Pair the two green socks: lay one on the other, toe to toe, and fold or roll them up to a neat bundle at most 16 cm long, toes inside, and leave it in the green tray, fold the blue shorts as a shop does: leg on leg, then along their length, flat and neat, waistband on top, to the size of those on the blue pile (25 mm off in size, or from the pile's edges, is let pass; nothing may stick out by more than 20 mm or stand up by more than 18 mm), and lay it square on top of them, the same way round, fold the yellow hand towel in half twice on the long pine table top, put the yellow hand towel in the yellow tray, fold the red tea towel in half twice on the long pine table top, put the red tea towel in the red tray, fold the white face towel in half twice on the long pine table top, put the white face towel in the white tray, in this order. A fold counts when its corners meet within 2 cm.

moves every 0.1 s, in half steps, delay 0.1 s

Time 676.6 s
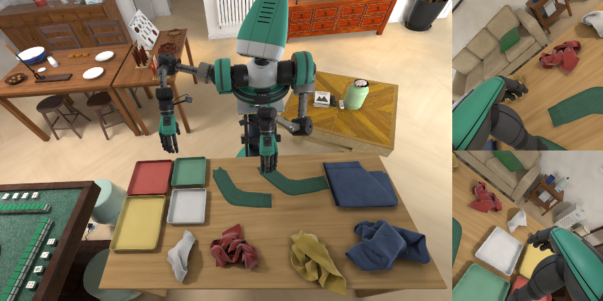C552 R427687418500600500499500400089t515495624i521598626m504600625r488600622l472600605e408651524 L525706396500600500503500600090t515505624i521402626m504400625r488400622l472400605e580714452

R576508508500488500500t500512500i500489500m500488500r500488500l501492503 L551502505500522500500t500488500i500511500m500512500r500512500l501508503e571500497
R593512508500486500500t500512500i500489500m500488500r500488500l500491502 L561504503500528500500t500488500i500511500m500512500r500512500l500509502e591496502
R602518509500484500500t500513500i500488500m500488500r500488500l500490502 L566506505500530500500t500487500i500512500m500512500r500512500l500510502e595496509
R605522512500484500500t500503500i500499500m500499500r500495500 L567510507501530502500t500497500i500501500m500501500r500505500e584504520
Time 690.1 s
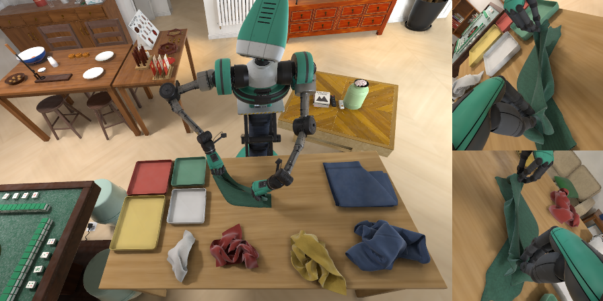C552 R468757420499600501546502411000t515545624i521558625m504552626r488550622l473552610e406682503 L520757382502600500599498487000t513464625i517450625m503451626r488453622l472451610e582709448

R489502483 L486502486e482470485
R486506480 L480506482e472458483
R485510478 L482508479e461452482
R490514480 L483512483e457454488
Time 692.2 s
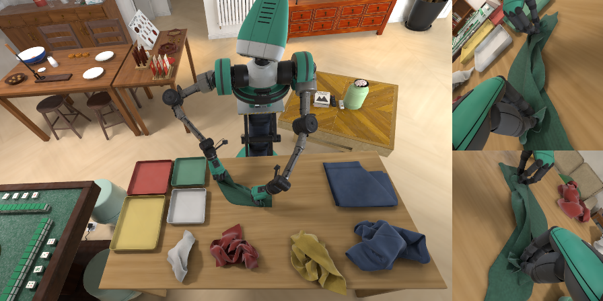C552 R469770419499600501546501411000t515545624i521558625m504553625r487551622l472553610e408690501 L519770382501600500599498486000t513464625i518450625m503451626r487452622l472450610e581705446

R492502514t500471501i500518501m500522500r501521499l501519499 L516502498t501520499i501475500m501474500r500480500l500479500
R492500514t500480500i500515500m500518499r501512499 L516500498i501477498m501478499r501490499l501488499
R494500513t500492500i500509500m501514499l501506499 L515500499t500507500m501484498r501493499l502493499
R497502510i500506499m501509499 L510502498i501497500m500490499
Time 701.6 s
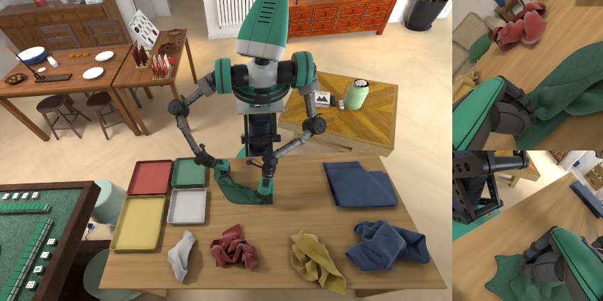C552 R472771427498600500597502524000t515538626i521553626m503552627r488547622l472549610e415700490 L523770385500600501527499596000t515460625i521445626m504451625r488450622l472450610e599721459

R501494502t501526492i499489496m501491496 L501494502t500493499i500507498
R499488503t502532489i498486494m501490496 L503488501t500493497i499505498m500502498
R499480503i498485494 L504480500t501482494i498511496m500504497
R497474503 L504472500t503473490i498514494m500506496
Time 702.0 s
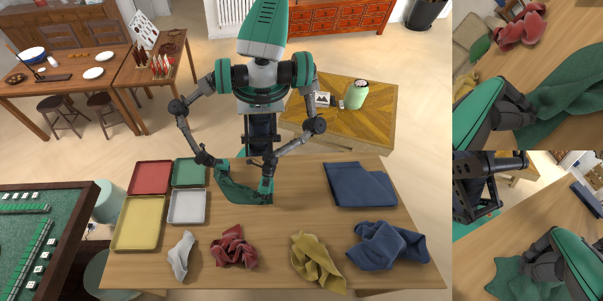C552 R472769427498600500597502524000t516540626i522552626m503550627r488547622l472549609e415700490 L524769385500600501527499596000t514460626i522449626m504453626r488453622l472451610e600721459

R495468504 L507466502t504471489i498514494
R496466506 L507466502
R496468506 L507468502
R498476505 L505476502
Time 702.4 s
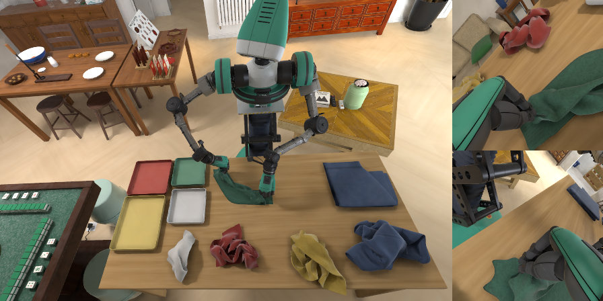C552 R471763428498600499597502524000t516540626i522552626m503550627r488547622l472549609e413697491 L525763385500600501527499596000t512455625i518451625m502452626r488453622l472451610e601720458

R499486503 L504484500t504501500i504500500m502498500r500497500l500496500
R498492501 Li504500500
R500496500 L500496500t503501500r500497500
Lt502495498i500503499m501501499
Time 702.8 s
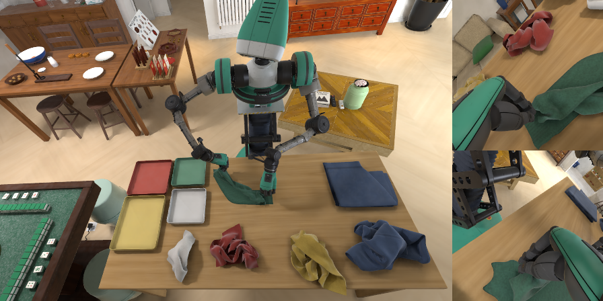C552 R470759429498600500597502524000t516540626i522552626m503550627r488547622l472549609e412695492 L526759385500600501527499596000t513457625i520449626m503450626r488451622l472448609e602719458

Lt502490496i499506498m500502498
Lt502488496m500503498
Lt502487495i499507497
Lt503487495i499508497
Lt503489496i499507498
Lt503488495i499508497
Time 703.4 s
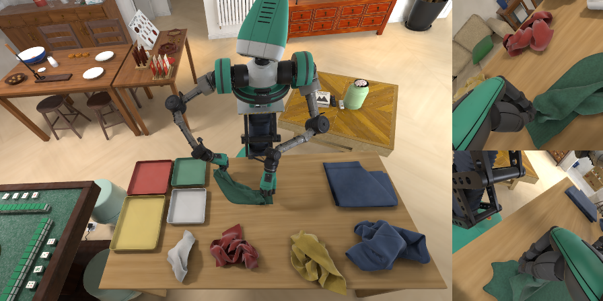C552 R470759429498600500597502524000t516540626i522552626m503550627r488547622l472549609e412695492 L526759386500600501527499596000t513455624i521449626m504450625r488449622l472447610e602719458

L500500500t503490496i500507497
Lt503491497
Lt503488496i500507497
Lt503486495i499508497m501504498
Lt503487495
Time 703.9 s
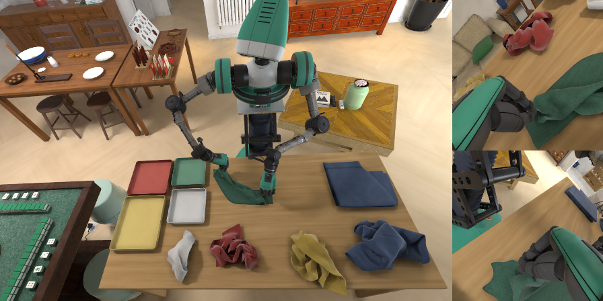C552 R470759429498600500597502524000t516540626i522552626m503550627r488547622l472549609e412695492 L526759385500600501527499596000t514455624i522449625m504450625r488449622l472447610e602719458

Lt502489495i498507497
Lt502490496m500503498
Lt502489495m500504498
Lt503484494i499510496m500505498
Lt503483493
hold
Lt503489496i499508497m501504498
Lt503490496
hold
Lt503489496m500504498
Lt503488495
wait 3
Lt503488495
Li499509497
Lt503487495
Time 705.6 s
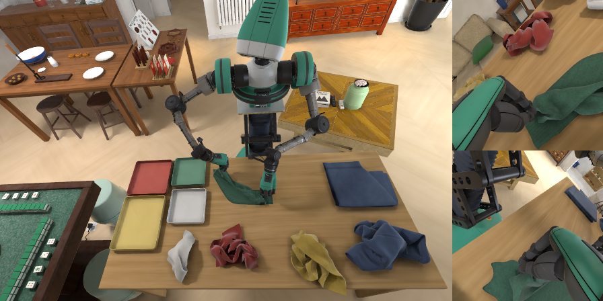C552 R470759429498600500597502524000t516540626i522552626m503550627r488547622l472549609e412695492 L526759385500600501527499596000t514454623i521449626m504450625r488449622l472447610e602719458

Lt503488496i499508497
Lt502492498i499506498m500503499
Lt502493498
Lt502494498i500505498m501502499
Lt502499499i500503499m501501499
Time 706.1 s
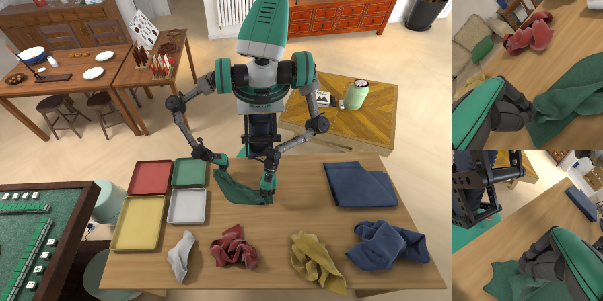C552 R470759429498600500597502524000t516540626i522552626m503550627r488547622l472549609e412695492 L526759385500600501527499596000t513455624i521449626m503450626r488449622l472447610e602719458

Lt502498499i500502499
Lt502495498i500502499
Lt503489496i499505498m500503499
Lt503490497i499504499m500502499
Lt502492498i499502499
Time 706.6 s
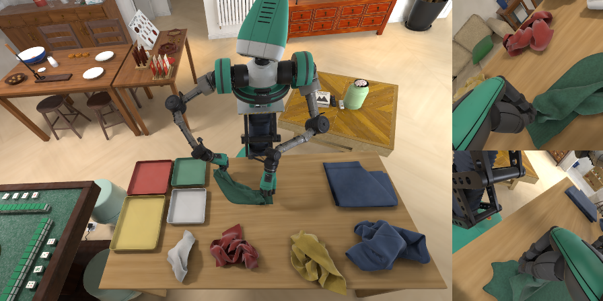C552 R470759429498600500597502524000t516540626i522552626m503550627r488547622l472549609e412695492 L526759385500600501527499596000t513457624i521451625m504450625r488449622l472447610e602719458

Lt503489496i500504498m500502498
hold
Lt503487495i499508497m500504498
Lt503483493i498511496m501506498
hold
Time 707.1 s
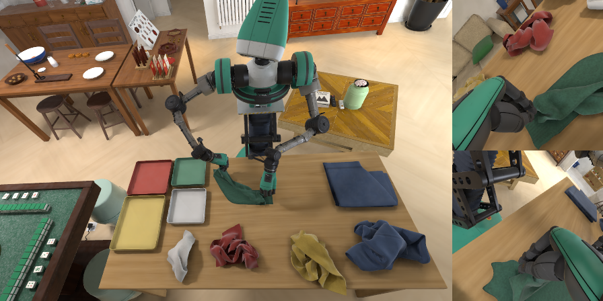C552 R470759429498600500597502524000t516540626i522552626m503550627r488547622l472549609e412695492 L526759385500600501527499596000t514454623i522449626m504449625r488449622l472447610e602719458

Lt503488495i499509496m501504498
Lt503493497i500506497m500503498
hold
Lt504486494i499510496m500505497
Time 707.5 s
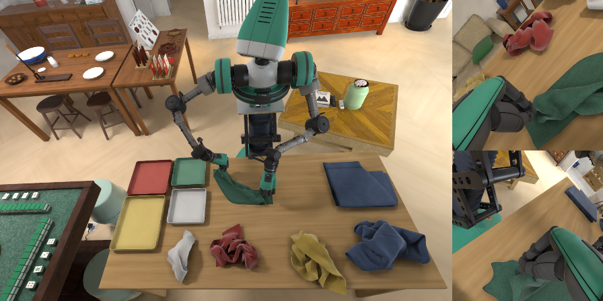C552 R470759429498600500597502524000t516540626i522552626m503550627r488547622l472549609e412695492 L526759385500600501527499596000t513454623i521449626m504449626r488449622l472447610e602719458

Lt504481492i499512495m501506497
hold
L498500501t503490495i499506497m501501498r499495500l500496500
L496500501t502510501i499490501m500488500r499485501l499486501
L490504502t502525502i500482501m500478500r500480501l499479500
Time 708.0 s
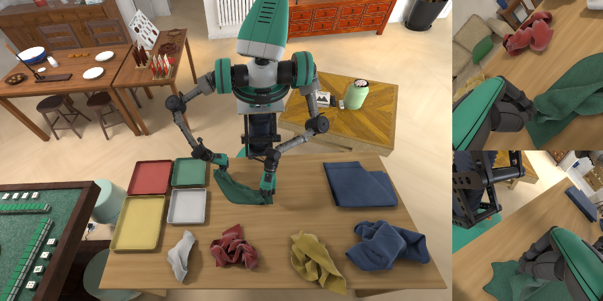C552 R470759429498600500597502524000t516540626i522552626m503550627r488547622l472549609e412695492 L526759386500600501527499596000t514453623i522448625m504448625r487447622l472445610e602719458

L485506501t501528502i501479500m500481500r500480500l500482500
L484508502t500522501i500483499m500486500l501491499
L484512502i499491499m500494500r500494499l501494499
L486514503
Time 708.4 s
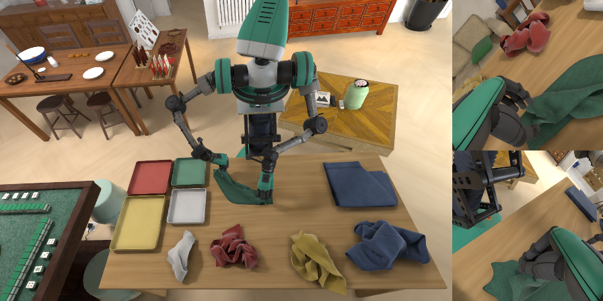C552 R470759429498600500597502524000t516540626i522552626m503550627r488547622l472549609e412695492 L523761386500600501527499596038t515480624i522427625m504427625r487425622l472426610e600719457

L490516502
L496518501
L500518500
L500518500
